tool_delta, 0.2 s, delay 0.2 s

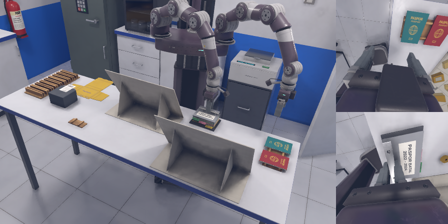R 262 843 1292, 0 100 0, -49 0 -87, 17. L 594 745 1155, 0 100 0, -53 0 -85, 94. Base. Camera 915, 2 56 83, 100 -3 0

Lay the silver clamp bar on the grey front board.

R501503502500500500484 L501500500 B500500500
